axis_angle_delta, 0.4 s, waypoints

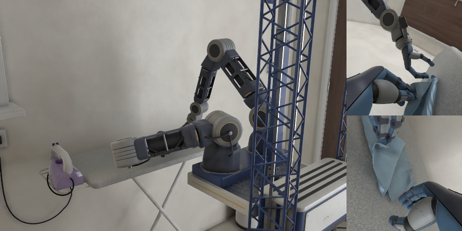R 666 -90 915, -8 -18 -98, 94 31 -13, 30, tips 12 18 104, 18 60 105, 4 61 105, -10 61 102. L 665 47 934, 36 -65 -67, -18 66 -73, 0, tips 11 -35 105, 19 -41 105, 4 -39 106, -10 -38 103. Camera -620 1012 1498, 76 -60 -25, -62 -79 0

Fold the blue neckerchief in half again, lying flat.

right position: -0.5 0.4 -0.6; rotation: -0.38 0.65 -0.66 0.3; gripper: 3.0; thumb: 0.0 0.0 0.0; index: 0.0 0.0 0.0; middle: 0.0 0.0 0.0
left position: 0.0 0.1 0.0; rotation: 0.03 -0.27 -0.96 0.2; thumb: 0.3 -1.6 -0.5; index: -0.2 0.8 -0.3; middle: 0.0 0.5 -0.2; ring: 0.0 0.0 0.0
